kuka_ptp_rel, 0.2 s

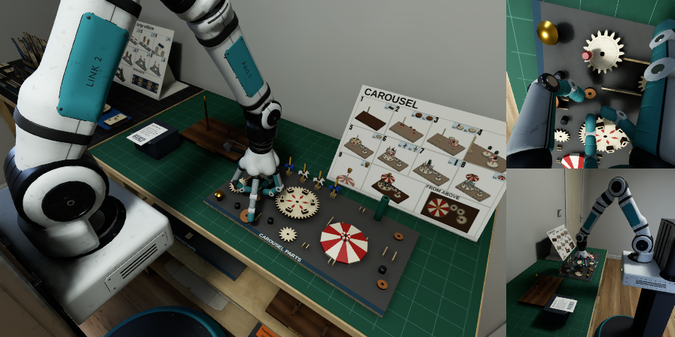R joints 12 26 124 -1 31 33, 466 -90 44, -4 0 -100, 71 -71 -3, 32, tips 0 -26 133, 112 -37 129, 14 19 132, -14 19 132, -112 -37 129. Torso joints 684. Base. Camera -31 -439 644, 61 45 -65, 60 -80 1

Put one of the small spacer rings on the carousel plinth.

PTP_REL {A1 -0.05, A2 0.38, A3 0.03, A4 0.01, A5 -0.42, A6 0.04}
GRIP(24.6)
SET_thumb({thumb_x 0.0, thumb_y 3.1, thumb_z -1.9})
SET_index({index_x -1.3, index_y 0.1, index_z 1.2})
SET_middle({middle_x -1.7, middle_y -2.6, middle_z -1.2})
SET_ring({ring_x 2.2, ring_y -3.3, ring_z -1.4})
SET_little({little_x 1.3, little_y 0.1, little_z 1.2})
